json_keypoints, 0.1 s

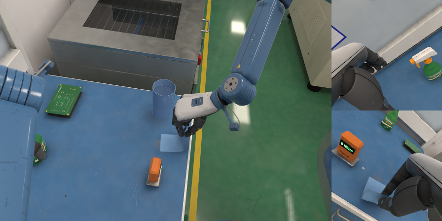R 418 -350 872, 5 -1 -100, 100 4 5, 0, tips 21 54 177, 23 74 179, 9 63 97, -14 58 87, -30 57 78. L 844 -62 1107, 0 0 -100, -100 0 0, 136, tips 21 15 175, 30 -148 177, 6 -149 178, -18 -150 173, -40 -147 146. Camera 464 193 1664, 4 -62 -78, -99 -15 7
{"right": {"points": [412.4, -349.7, 991.5, 408.2, -350.8, 871.1, 428.2, -350.0, 872.1], "thumb": [21.3, 54.1, 177.5], "index": [23.5, 74.1, 178.6], "middle": [9.3, 62.6, 97.0], "ring": [-13.8, 58.0, 86.7], "little": [-30.5, 56.8, 78.2]}, "left": {"points": [844.7, -62.1, 1226.7, 766.3, -61.8, 1106.8, 922.6, -61.9, 1106.6], "thumb": [21.3, 15.4, 175.3], "index": [29.9, -148.5, 177.0], "middle": [5.6, -149.0, 177.9], "ring": [-17.8, -150.0, 172.6], "little": [-39.9, -147.0, 145.9]}}

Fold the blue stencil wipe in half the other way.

{"right": {"points": [446.6, -348.1, 992.7, 422.1, -350.0, 874.8, 442.0, -349.2, 872.3], "thumb": [21.6, 60.4, 175.8], "index": [24.7, 66.7, 176.6], "middle": [9.3, 62.6, 96.9], "ring": [-13.9, 58.3, 86.6], "little": [-30.0, 56.7, 77.9]}, "left": {"points": [845.1, -62.1, 1226.6, 766.6, -61.7, 1106.8, 922.9, -61.9, 1106.4]}}
